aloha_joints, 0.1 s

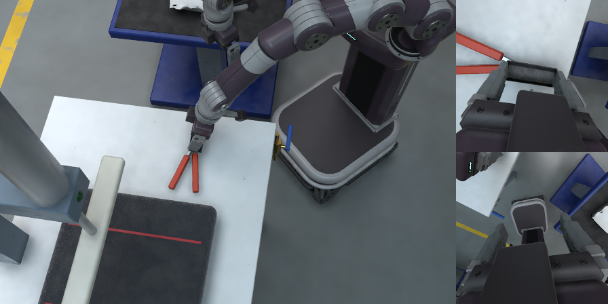R joints -14 13 33 87 0 47 14, 446 -94 192, 0 0 -100, 0 -100 0, 94. L joints -16 59 17 60 17 30 -42, 604 -5 43, 22 -22 -95, -71 -71 -1, 81. Torso joints 743. Camera 876 614 1375, -21 -36 -91, -81 58 -4
[-0.288, 1.024, 0.293, 1.044, 0.295, 0.515, -0.737, 0.86, -0.243, 0.224, 0.584, 1.510, -0.001, 0.823, 0.243, 1.00, 0.743]

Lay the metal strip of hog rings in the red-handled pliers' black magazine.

[-0.288, 1.027, 0.292, 1.041, 0.295, 0.516, -0.737, 1.00, -0.243, 0.224, 0.584, 1.510, 0.000, 0.823, 0.243, 1.00, 0.743]
